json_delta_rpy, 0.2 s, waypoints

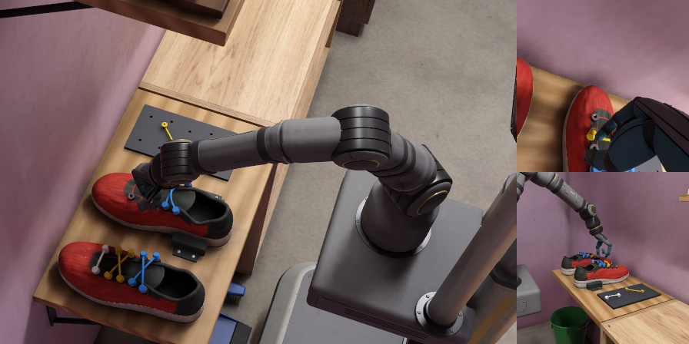R 511 123 108, -16 12 -98, 81 -56 -20, 7, tips 13 25 104, 13 54 105, 5 37 62. Base. Camera 217 901 1515, 7 -54 -84, -95 -30 11

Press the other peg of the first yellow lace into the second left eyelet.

{"arm": {"position": {"x": -4.6, "y": 8.8, "z": -9.3}, "thumb": {"thumb_x": 0.1, "thumb_y": -0.1, "thumb_z": 0.0}, "index": {"index_x": -0.1, "index_y": -0.2, "index_z": 0.0}, "middle": {"middle_x": 0.0, "middle_y": 0.0, "middle_z": 0.1}}, "base": {"forward": 0.1, "left": -0.1, "turn_left": 0.0}}
